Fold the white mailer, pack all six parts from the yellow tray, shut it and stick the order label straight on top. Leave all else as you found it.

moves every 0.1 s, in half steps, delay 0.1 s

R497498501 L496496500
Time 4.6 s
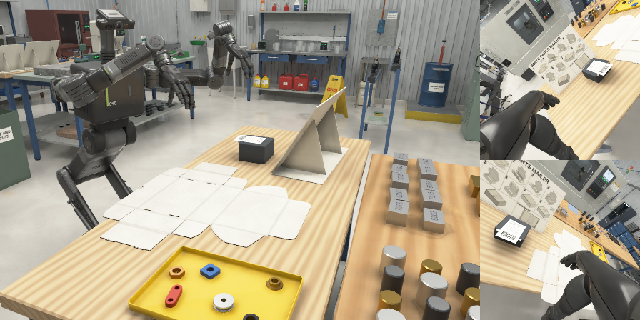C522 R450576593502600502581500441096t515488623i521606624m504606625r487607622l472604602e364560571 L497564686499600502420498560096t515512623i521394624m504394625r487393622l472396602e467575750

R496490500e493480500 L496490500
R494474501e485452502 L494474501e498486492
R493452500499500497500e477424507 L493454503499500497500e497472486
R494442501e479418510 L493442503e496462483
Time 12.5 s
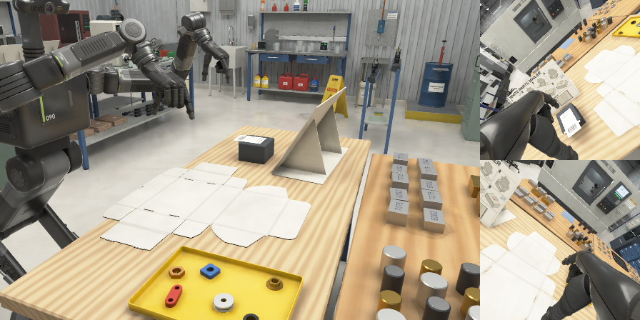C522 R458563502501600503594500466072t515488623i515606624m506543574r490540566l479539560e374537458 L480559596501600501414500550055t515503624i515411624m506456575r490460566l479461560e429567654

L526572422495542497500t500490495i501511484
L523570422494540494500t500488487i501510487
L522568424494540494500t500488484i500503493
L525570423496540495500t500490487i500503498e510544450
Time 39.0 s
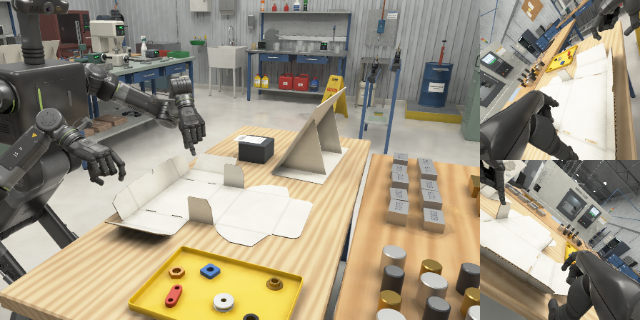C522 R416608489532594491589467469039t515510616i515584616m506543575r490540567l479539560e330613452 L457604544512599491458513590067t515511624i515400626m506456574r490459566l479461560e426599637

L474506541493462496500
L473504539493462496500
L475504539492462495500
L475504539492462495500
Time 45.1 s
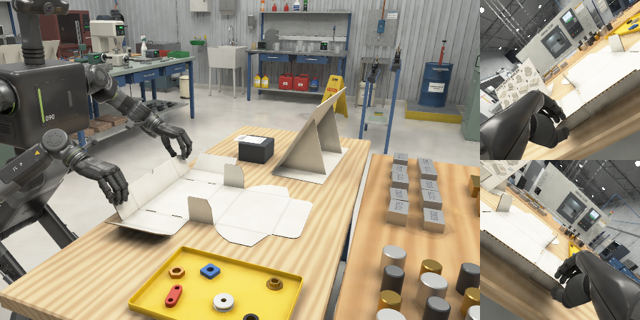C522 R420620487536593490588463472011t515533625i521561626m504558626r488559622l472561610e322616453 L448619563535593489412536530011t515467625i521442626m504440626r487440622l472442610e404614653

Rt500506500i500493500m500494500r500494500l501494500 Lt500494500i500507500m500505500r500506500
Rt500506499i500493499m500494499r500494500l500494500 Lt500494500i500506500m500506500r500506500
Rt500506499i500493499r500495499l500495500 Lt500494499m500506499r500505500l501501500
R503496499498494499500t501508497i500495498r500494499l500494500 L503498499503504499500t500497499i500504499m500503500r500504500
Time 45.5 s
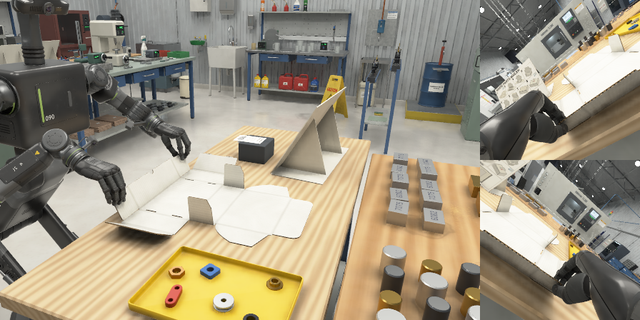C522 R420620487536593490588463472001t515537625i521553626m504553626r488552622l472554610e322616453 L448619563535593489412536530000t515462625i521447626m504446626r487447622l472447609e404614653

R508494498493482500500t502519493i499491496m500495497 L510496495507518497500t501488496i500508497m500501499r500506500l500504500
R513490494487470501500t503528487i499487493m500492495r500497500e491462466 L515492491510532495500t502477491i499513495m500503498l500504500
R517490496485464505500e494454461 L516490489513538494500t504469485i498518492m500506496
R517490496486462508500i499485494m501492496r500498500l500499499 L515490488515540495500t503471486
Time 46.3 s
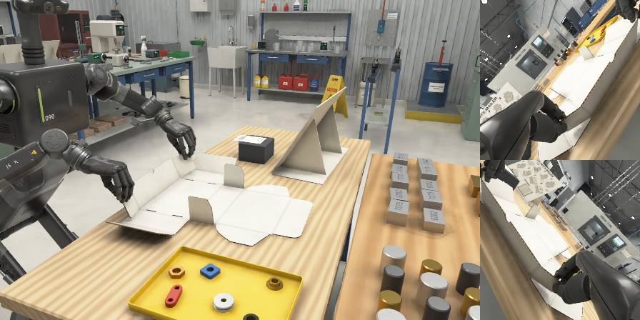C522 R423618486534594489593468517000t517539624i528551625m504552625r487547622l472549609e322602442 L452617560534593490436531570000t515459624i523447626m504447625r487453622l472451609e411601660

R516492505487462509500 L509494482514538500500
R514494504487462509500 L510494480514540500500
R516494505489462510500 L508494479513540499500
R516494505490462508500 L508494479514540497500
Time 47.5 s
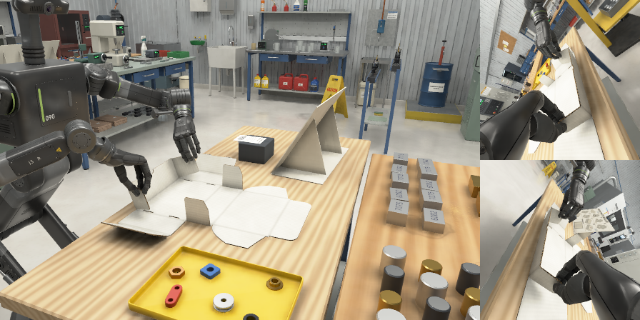C522 R428617488526596491555493583000t515540624i519552625m504552625r487547622l472549609e339590439 L455615550530595490509507599000t514459624i521447626m504446625r487453622l472451609e426589649

R506496516491462506500 L492500479513540499500
R505498518490462508500 L491502480513540499500
R505498518490462508500 L491502480513540499500
R504498519490462508500 L490502482513540499500
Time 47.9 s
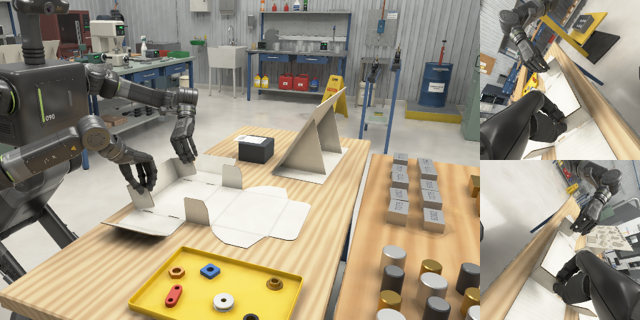C522 R429617490524597491532501595000t515540624i519552625m504552625r487547622l472549609e347588442 L454615546528595490536499593000t515459624i521447626m504446625r487453622l472451609e430587641

R504500519490462508500 L489502484513540499500
R503500521491460506500 L489502484513538499500
R504500519491462506500t503525489i501485493m501491496 L489504484513538499500
R502500520491460506500 L486504484511538498500
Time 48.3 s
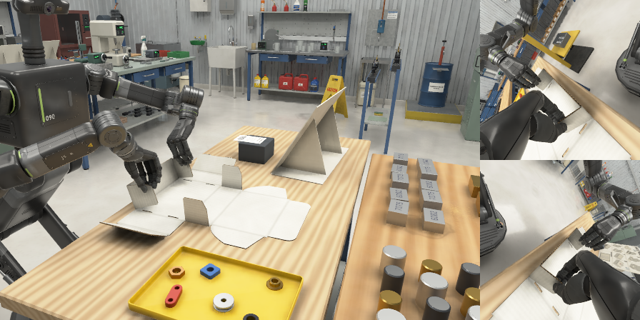C522 R430617492522597491506508600000t515540624i520552625m504552625r487547622l472549609e356587446 L453615543526596490559492580000t515459624i521447626m504446625r487453622l472451609e433586632

R500500519490462508500 L487504487511540498500
R500502519491460506500 L487502487511540498500
R497502519491460506500 L484502488513540499500
R495502518491460506500 L484504488513538499500
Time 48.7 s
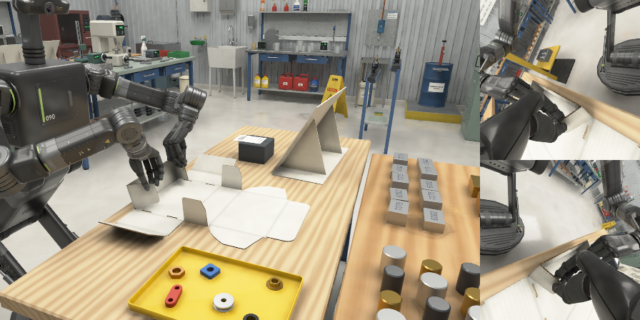C522 R431617495520598491478513597000t517540624i523552625m504552625r487547622l472549609e364585450 L451616541525596490578486560000t515459624i521447626m504446625r487453622l472451609e435584623

R495502518491462506500 L483504489510538499500
R494502517491462506500 L482504491510538499500
R494502517491460506500 L484504492510540499500
R491502518491460506500 L483504494510540499500
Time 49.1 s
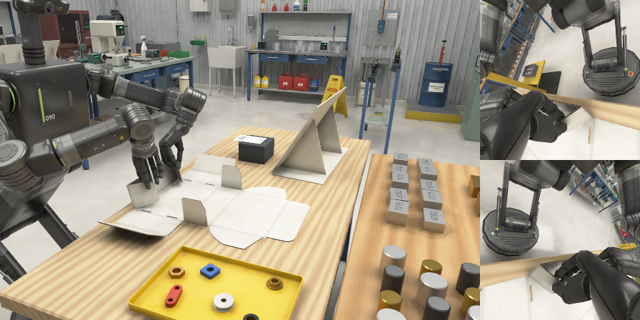C522 R430618497519598491456517588000t517540624i523552625m504552625r487547622l472549609e369583454 L449616539523597491590482540000t515459624i521447626m504446625r487453622l472451609e436582617

R489502517493460507500i496484492m500493496 L483504494510540499500e505484463
R489502514494464506500e524484518 L482504495508536498500
R491502511495470504500e519480512 L485502498508530498500
Re507476500 L491500499504514498500
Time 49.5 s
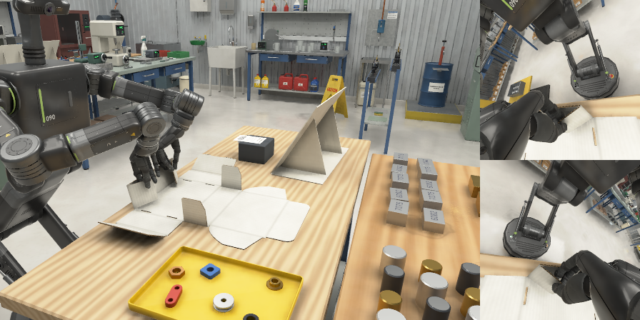C522 R429618499517598491433519572000t517540624i525552625m504551625r487547622l472549609e375580459 L446617539521597491597480512000t516459624i521447626m504447625r487453622l472451609e437579609

R499498497499508497500 L500500500498490499500
R504496490504528493500 L510498504492470497500i498521491
R506494487507538493500 L513498506489462498500
R505494484508542491500t500516494i496489495m501495498e467504470 L515496507489460498500t502483494i499513495m500504498
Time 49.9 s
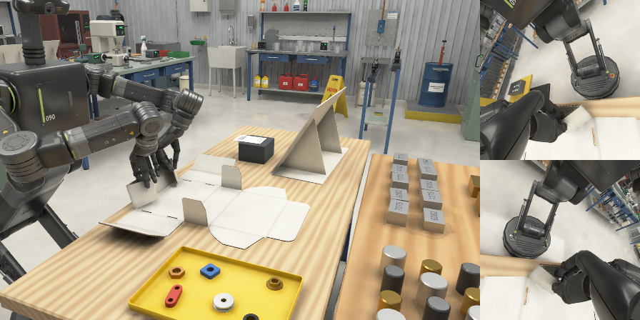C522 R429618498519598490443519580000t517540624i525552625m504552625r487547622l472549609e372579456 L447617539523597490595480525000t515459624i522448626m504447625r487453622l472451609e437580613

R503494483506540490500t500503499i499498499m500499499 L515496510489458498500t500497499i499502499m500501499
R501494484506540490500t500499500i500501500m500501500r500501500l500501500 L516494512489458498500t500501500i499499500m500499500r500499500l500499500
R499492483508540491500t500499500i501502500m500501500r500502500l500502500 L513494513487458499500i499498500m500499500r500498500l500498500
R496488483508540491500t500499500i501502500m500502500r500503500l500503500 L510490514487458499500t500501500i499498500m500498500r500497500l500497500
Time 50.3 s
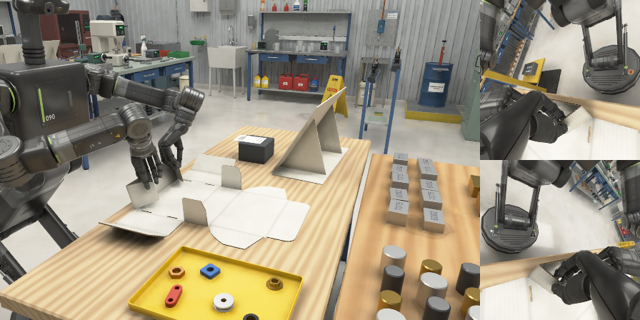C522 R430617496522597489468518593001t517537625i525554625m504553625r487548622l472550609e365580450 L449616540527596490584482551001t515462625i521446627m504445625r487452622l472450609e436582621

R494484484509538489500t500498500i501503500m500503500r500503500l500503500 L506484516485460498500t500502500i499497500m500497500r500497500l500497500
R490478486509538486500t500493500i500507500m500509500r500507500l500509500 L503476518483460497500t500507499i500491499m500493500r500493500l500491500
R484468488510540488500t499487499i500512500m500512499r500518500l500517501 L501468522485460498500t500512499i500488499m500488500r500483500l500483500
R481456488509540489500t498489500i498512500m500512500r500515500 L497458524487460499500t500512499i500488499m500488500l500486501
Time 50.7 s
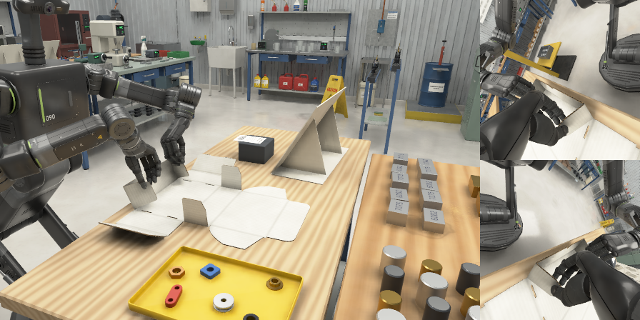C522 R428614494527596488495513599016t517530624i525561625m504561625r487557622l472560609e356581444 L450612543531594489567487573016t515468624i521438626m504438625r487443622l472440609e434584631

R479448489511538493500m500508500 L495450523487462501500t500508500i500493500m500493500r500491499l500491500
R477444488510538495500i497504500r500506500l500506500 L492444523486462503500r500494500l500494500
R474440488512538496500t499500500i497501500 L491440525487462506500
R477446483514538497500t500509500i498496500m500495500r500495500l500494500 L494446513490462508500t500503500i500497500m500496500r500493500l500494500
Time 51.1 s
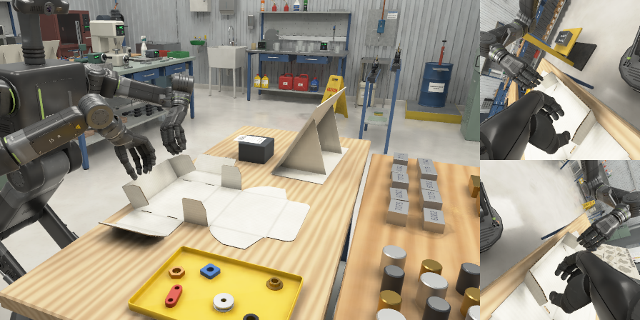C522 R424603493527595488522505597031t515524625i522569625m504569625r487569622l472571610e348579439 L449602547532594488546495589030t515476624i521431626m504431625r487432622l472429609e432582640

R483468470516538501500t500507500m500495500r500495500l500494500 L507470478495464511500t500508500i500491500m500491500r500490500l500490500
R489492458517538506500t500506500i500496500m500495500r500495500l501494499 L518492442499466516500t500513500i500486500m500486500r500488500l501488500
R492504450519536507500t500504500i500496500m500495500r500496500l501497499e454496483 L527506424502468520500t500517500i500483500m500484500r500486500l500484499e522494428
R491504447519536507500i500496500r500497500l500498500 L527508424502468520500t500518500i500483500m500483500r500483500l500485497
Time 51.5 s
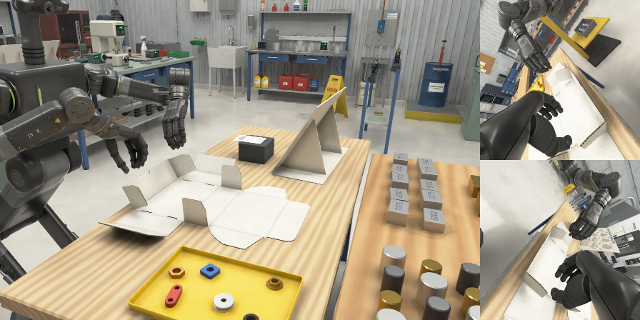C522 R422600487523597493546496589017t515532625i521564625m504563625r487563622l473564609e340578435 L451599539524597494523500597057t515489624i521416626m504417625r487418622l472414609e435581633

R489502450519536507500t500502499i500499500m500499500 L525512431503468518500t500517500i500483500m500483500r500481500l500486495
R489500453518538509500t501509497i500496499m500498499 L520518435503468518500t500516499i500486499m500484500r500483500l501491496
R489500453518538509500t499500500i500498500m500499500 L520528439503468518500l500493497
R489504453519536507500t500498501 L519534441501468517500i500496499l499494497
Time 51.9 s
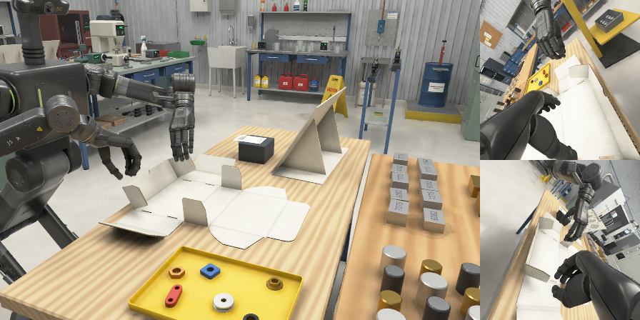C522 R421600479516599501567488573007t515538623i521560625m504560625r487561622l472563609e332577433 L455603525512599500502500600096t515509624i521397625m503397625r487396622l473400605e437580619

R491506454519536507500 L518540442501468517500
R491508454519536507500 L515536450500472514500
R494508454518538509500t500499500 L508520472499484509500
R495512456519538507500
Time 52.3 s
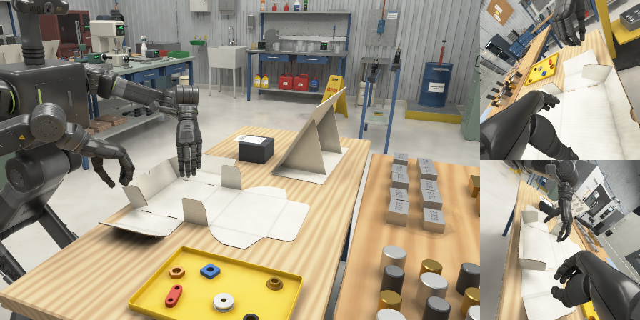C522 R420601470512599511584484552011t515534624i521560625m504560625r487561622l472563609e324577432 L458609515501600502484498599096t515511623i521395625m504395625r487396622l472397603e436582610

R497514460519536507500 L500498504500498500500
R498516458519536507500
R499518457518538509500
R499522457518538509500
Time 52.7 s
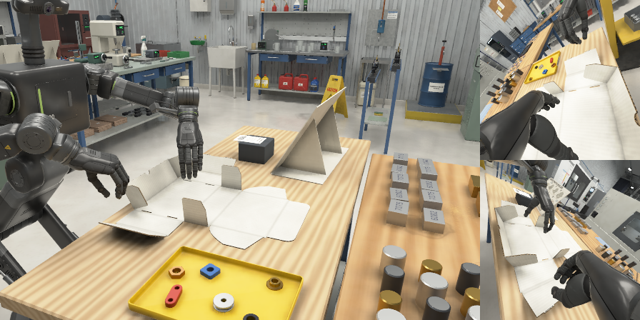C522 R421604463510597521595484527012t515533624i521560625m504560625r487561622l472563609e319577431 L458609515501600502483498598096t515511623i521395625m504395625r487396622l472397603e436582610

R500526462518536509500
R502528463517536506500
R502528463517538506500
R501530461518538509500
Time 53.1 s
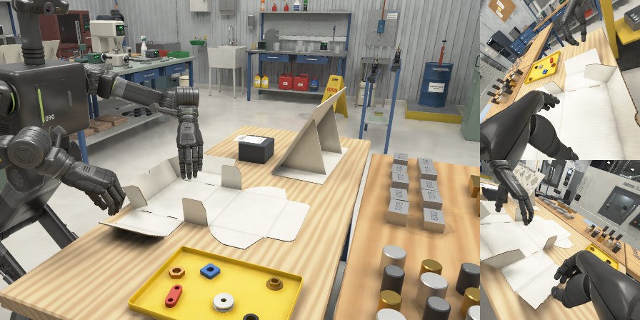C522 R423609455512595530599487501012t515533624i521560625m504560625r487561622l472563609e316577431 L458609515501600502483498599096t515511623i521395625m504395625r487396622l472397603e436582610

R503530462518538509500
R501526468515532507500
R501514484510518504500
hold
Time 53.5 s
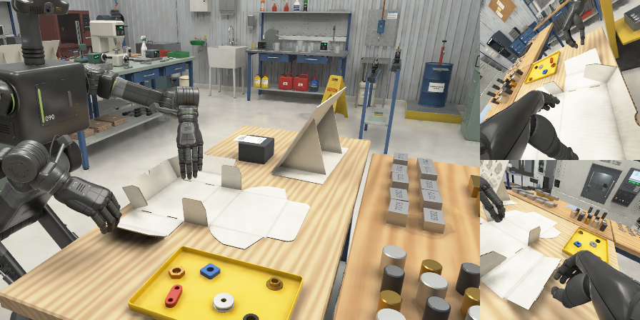C522 R424613449514592537598493479012t515533624i521560625m504560625r487561622l472563609e315578432 L458609515501600502483498599096t515511623i521395625m504395625r487396622l472397603e436582610

hold
R498496503498500499500
hold
hold
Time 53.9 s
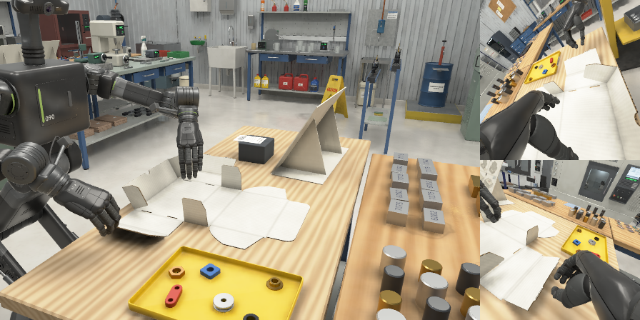C522 R424613449514592538597493479012t515533624i521560625m504560625r487561622l472563609e315578432 L458609515501600502483498599096t515511623i521395625m504395625r487396622l472397603e436582610

hold
hold
R500496504
L498496503
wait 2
L500498504
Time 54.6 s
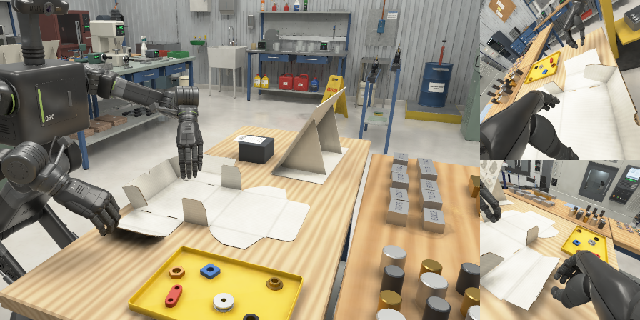C522 R424613449514592537598493479012t515533624i521560625m504560625r487561622l472563609e315578432 L458609515501600502483498599096t515511623i521395625m504395625r487396622l472397603e436582610

hold
L498500503
L499526502
L501560503
R509518501e509504501 L501582503
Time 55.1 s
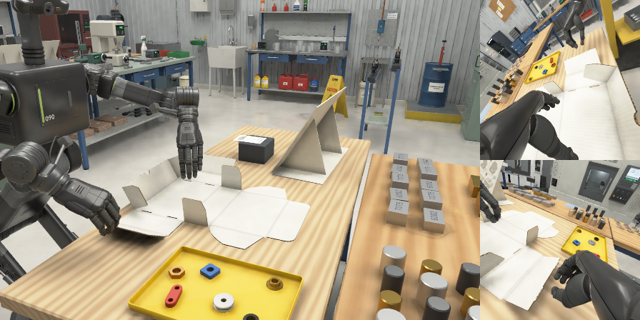C522 R424613449515592537598493479012t515533624i521560625m504560625r487561622l472563609e315578432 L458612515501600502483498599096t515511623i521395625m503395625r487396622l472397603e435585611

R521544497e521514504 L502578501
R522556499 L502564501
R512552507 L502552501
R508532524 L499542502
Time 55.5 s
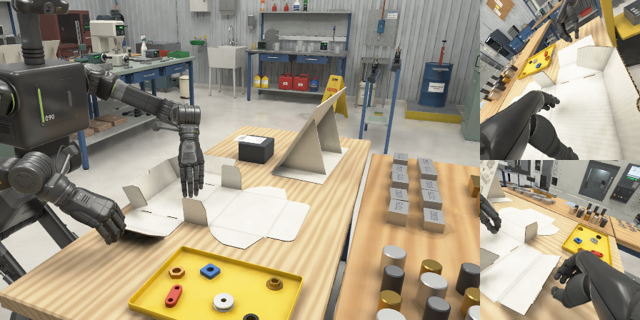C522 R428622449514592538598493479012t515533624i521560625m504560625r487561622l472563609e318581432 L459627515501600502483498599096t515511623i521395625m504395625r487396622l472397603e433591611

R511516538 L498536503
R518504550 L498528503
R523504557 L498526506m501499501
R523504550
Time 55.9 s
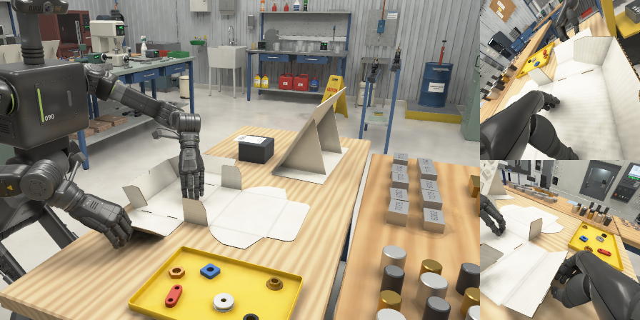C522 R430625456515592537597493479012t515533624i521560625m504560625r487561622l472563609e322584434 L459630514502600499483501599096t515511623i521395625m503396624r487396622l472397603e432593612

R519504541
R514488530 Lt500499500
R512468529 Lt500498501m501498502
R512452529
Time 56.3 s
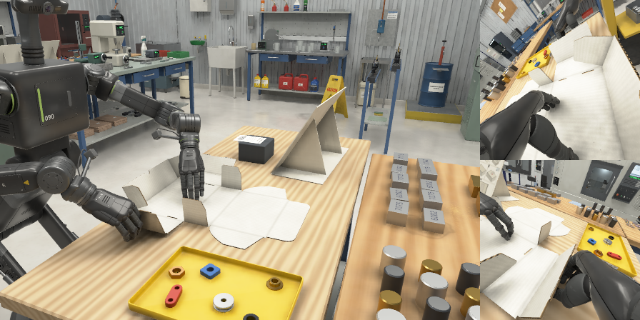C522 R433624464515592538597493479012t515533624i521560625m504560625r487561622l472563609e325585434 L459630514503600499483501598096t515512623i521395625m504397624r487396622l472397603e432593612

R516448534i500501500
R519450541
R522450547 Lt500498500m501497501
R522456554
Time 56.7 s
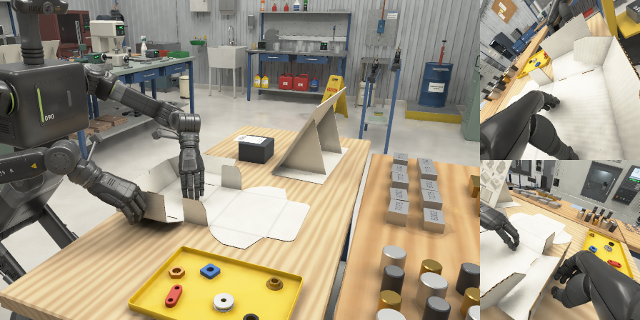C522 R435616469515592537597493478011t515533624i521559625m504560625r487561622l472563609e328584434 L459630514503600499483501598096t515511623i521395625m504397625r487396622l472397603e432593612

R525464561i501502501
R525476561 Lt500497500m500496501
R524486560i501503502e545500512 Lt500497501
R523494557
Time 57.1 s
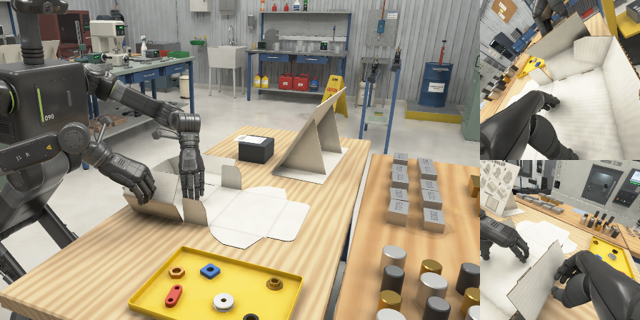C522 R440608481515592537597493479011t515533624i521559625m504560625r487561622l472563609e338584437 L459630515503600499483501598096t515511623i521395625m504396625r487396622l472397603e432593612

R523500550i500503501 Lt500496501
R509496515 Lt500495500
R493486474
R479468439 Lt500496501
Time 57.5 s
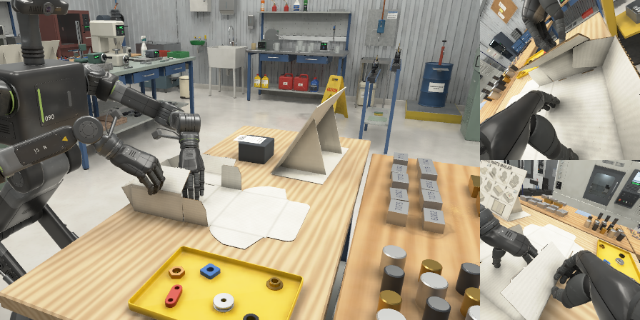C522 R443606487515592537597493479012t515533624i521560626m504560625r487561622l472563609e341584438 L459630515503600499483501598096t515510623i521395625m504395625r487396622l472397603e432593612

R474456429 L497522501t500495501
R475444432 L497496501t500495502m500498502
R477436443t500499500i500501500m500502500r500501500l500502500 L499460502
R494446484496498502500t500493500i500506499m500507500r500507500l500507500 L498418499t500499501e519454493
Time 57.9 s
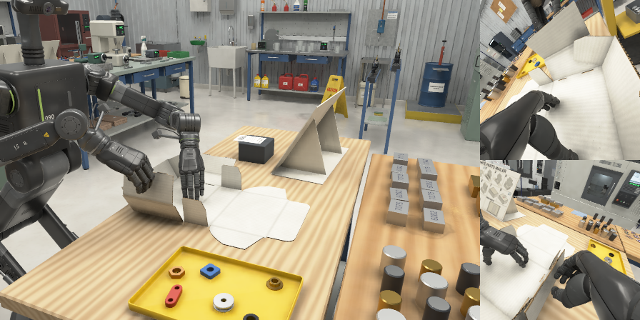C522 R438597474515592537597493479013t515533624i521562626m504560625r487561622l472563609e334578434 L459630515502600501483500599096t515507624i521395625m504393626r487396622l472397603e433592612

R511462528491496504500t500488500i500511499m500513500r500509500l500512500 L499382502t499498501i500504501m500501499r500501500l500501501e523438491
R523482562488496504500t500484500i500515500m500514500r500514500l500515500 L501382517499498502500t499491501i500510501m500508499r500506500l500505503e519442503
R528486568488496504500t500482500i500517500m500515500r500517500l500517500 L511392535498494503500t500488500i500514501m500512499r500511500l500509504
R528490568488496504500t500482500i500517500m500517500r500514501l501514500 L521424556496484507500i500511499m500510499r500511500
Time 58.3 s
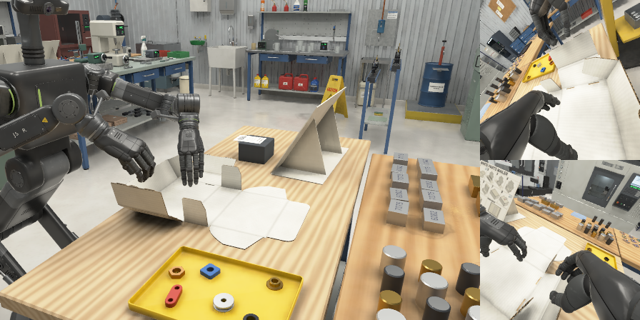C522 R440591478512594533598494481041t515519624i521576626m504574625r487574622l472578610e343576436 L459609516501600501482499598085t515501625i521403626m504398626r487400622l472400605e437582612

R528490568488496504500t500482500i500517500m500519500r500519500l501513498 L529450573492472509500t500493499i500510499m500511499r500511500l501507503
R528496568486496503500t500483500i500517500m500519500r500517499l501512496 L535480591490464512500t500490500i500511500m500511500r500511500l501509502
R528498568486496503500t500483499i500513500m500518500r500520499l500513494 L538488600490462512500t500486500i500513500m500512500r500511500l500513502
R527506567485496505500l499510495e562488532 L538496605490464512500t500488500i500512500m500512500r500511500l500513500
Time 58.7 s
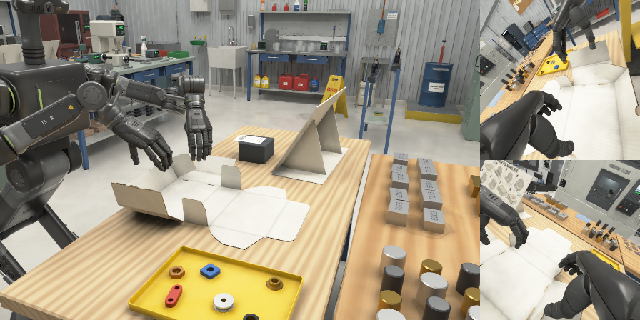C522 R445591491509596525599495484087t515496625i521599626m504598626r487597622l473596607e356575442 L465601530495600495464502593058t515489625i521418625m504413625r487415622l473413609e436581627

R525512565488496504500i500505499l499507496e557488534 L537500602488464511500t500491500i500512500m500512500r500512500l500511500
R523520564488496504500 L533510601490464512500t500491500i500511500m500512500r500512500l500511500
R521524563488496504500 L528516601490464512500t500491500i500512500m500512500r500513500l500512500
R521528561488496504500 L521528601490464512500t500490500i500505500m500512500r500511500l500511500
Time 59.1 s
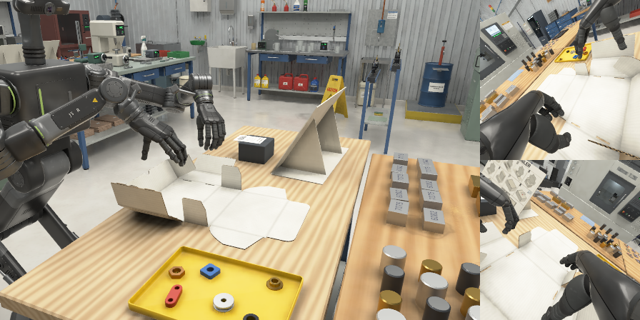C522 R450595504505599516599497488096t515488623i521605624m504606625r487607622l472602604e367573449 L472601549489598486442505581030t515476625i521434625m504428625r487430622l472428609e430584644

R519530559488496504500 L518534602490462512500t500496500i500504500m500505500r500506499l500505500e452504590
R519530559489496502500 L516538602490462512500t500496500m500505500r500504499l500503500e448498590
R519530557489496502500 L514538601490464512500t500496498i500504499m500502499
R517528551489496502500 L512538597490466512500t500499500i500501500m500501500r500501500
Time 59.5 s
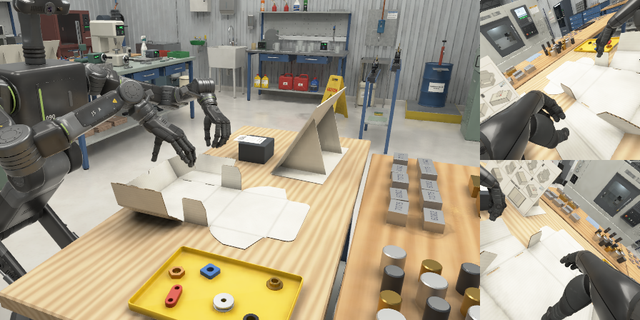C522 R454601515502600509600499490096t515488623i522606624m504606625r487607622l473602604e375574457 L476608569486596475423505563016t515469625i521439625m504437625r487439621l472437609e420584662

R513524544489496502500 L513534588491468511500t500497499i500501500m500501500
R506514528 L507522559494478506500t501490498i500504499m500502500
L502510527t500499500i501500500m499500500
R498500499 L496500502500498500500t500503501m500501500
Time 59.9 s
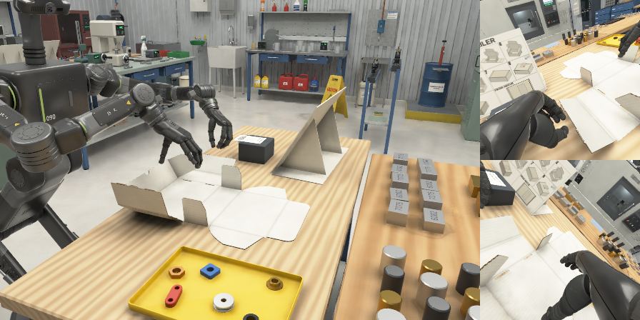C522 R457606523500600503600500492096t515488623i522606624m504606625r487607622l473602604e380575463 L479613583485593467412503548009t515464623i521441625m504439625r487439621l472437609e413582670

L498498496i500497501
Lm500501500
hold
hold
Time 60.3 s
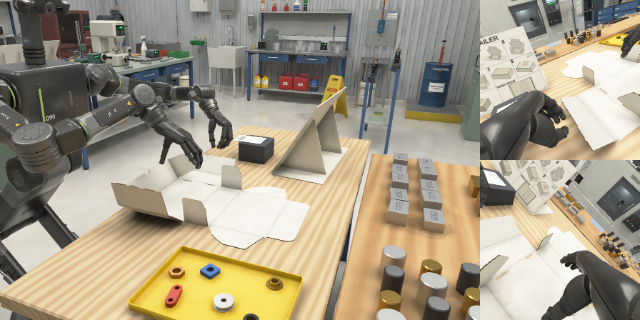C522 R457606522500600503600500492096t515488623i522606624m504606625r487607622l473602604e380575463 L479614583485593467412503547012t515466624i521440626m504439625r487439621l472437609e413582671

L497498498
R497498498
hold
hold
